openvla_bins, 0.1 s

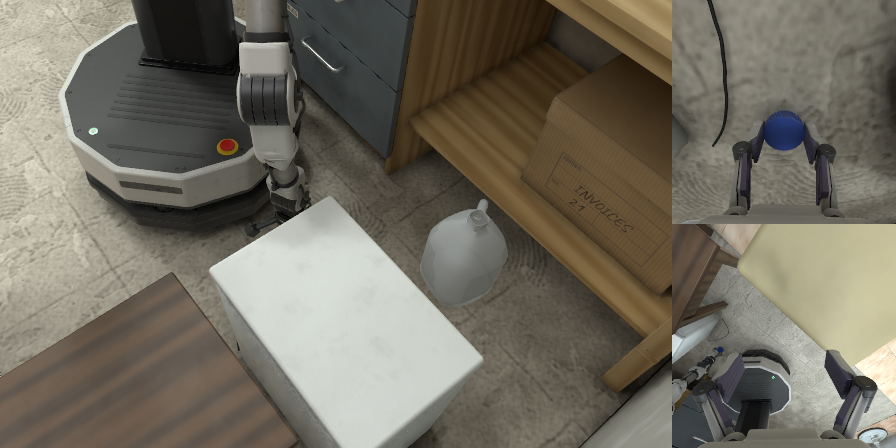R -685 -65 687, -3 55 83, -99 -12 4, 96. L -107 53 1467, -4 55 83, -33 -80 51, 48. Camera 1290, 3 -55 -83

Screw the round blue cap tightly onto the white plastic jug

128 128 128 128 128 128 255 136 116 117 130 120 121 102
